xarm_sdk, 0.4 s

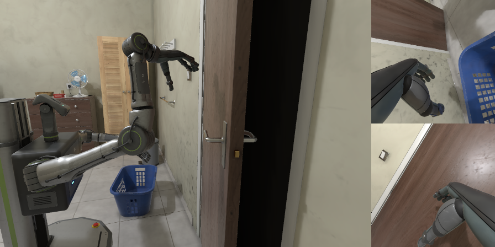R 666 -240 1216, 53 27 -80, 75 28 59, 114, tips 18 -13 147, 25 124 148, 5 125 149, -15 125 145, -33 123 122. L 542 650 493, 55 29 -78, -43 90 3, 76, tips 17 -9 148, 25 -103 149, 5 -102 149, -15 -103 145, -32 -105 130. Camera 442 -1113 1209, 26 94 -21, 96 -27 0
right.set_servo_cartesian([666.5, -239.5, 1216.3, 143.6, -3.0, 112.8])
right.set_gripper_position(850)
right.move_thumb(17.8, -12.6, 147.0)
right.move_index(25.1, 124.1, 148.4)
right.move_middle(4.7, 124.7, 149.1)
right.move_ring(-14.9, 125.1, 144.7)
right.move_little(-33.4, 123.0, 122.4)
left.set_servo_cartesian([541.7, 650.0, 493.2, 177.6, 38.5, -155.8])
left.set_gripper_position(564)
left.move_thumb(17.5, -9.0, 148.1)
left.move_index(25.3, -102.8, 149.3)
left.move_middle(5.0, -102.2, 149.1)
left.move_ring(-14.5, -103.3, 144.9)
left.move_little(-32.2, -105.0, 129.8)

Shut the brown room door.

right.set_servo_cartesian([652.2, -251.0, 1103.4, 138.4, -0.2, 114.0])
right.move_thumb(17.7, -12.6, 147.0)
left.set_servo_cartesian([591.5, 612.6, 590.2, 186.0, 40.9, -152.1])
left.move_thumb(17.6, -8.9, 148.0)
left.move_index(25.3, -103.0, 149.3)
left.move_middle(5.0, -102.4, 149.1)
left.move_ring(-14.5, -103.5, 144.9)
left.move_little(-32.7, -105.9, 130.3)
